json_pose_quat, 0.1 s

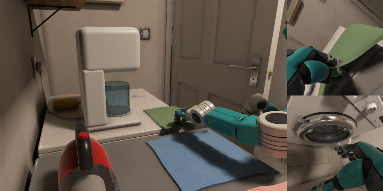R 261 -143 752, -7 0 -100, 100 0 -7, 63, tips 10 -8 81, 14 69 82, 3 70 83, -8 70 80, -19 69 68. L 457 109 860, 33 -34 -88, -61 64 -47, 0, tips 10 -28 83, 18 -34 83, 3 -36 84, -9 -28 81, -18 -30 72. Camera 293 816 1169, 40 -88 -27, -91 -41 0
{"right": {"position": [0.261, -0.143, 0.752], "rotation": [0.025, -0.706, -0.707, 0.025], "gripper": 0.063, "thumb": [0.010, -0.008, 0.081], "index": [0.014, 0.069, 0.082], "middle": [0.003, 0.070, 0.083], "ring": [-0.008, 0.070, 0.080], "little": [-0.019, 0.069, 0.068]}, "left": {"position": [0.457, 0.109, 0.860], "rotation": [0.091, -0.362, 0.900, -0.225], "gripper": 0.000, "thumb": [0.010, -0.028, 0.083], "index": [0.018, -0.034, 0.083], "middle": [0.003, -0.036, 0.084], "ring": [-0.009, -0.028, 0.081], "little": [-0.018, -0.030, 0.072]}}

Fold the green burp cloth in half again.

{"right": {"rotation": [0.026, -0.706, -0.707, 0.025]}, "left": {"position": [0.454, 0.112, 0.867], "rotation": [0.076, -0.365, 0.907, -0.195], "thumb": [0.012, -0.048, 0.075], "index": [0.013, -0.023, 0.078], "middle": [0.003, -0.028, 0.080], "ring": [-0.008, -0.028, 0.081]}}
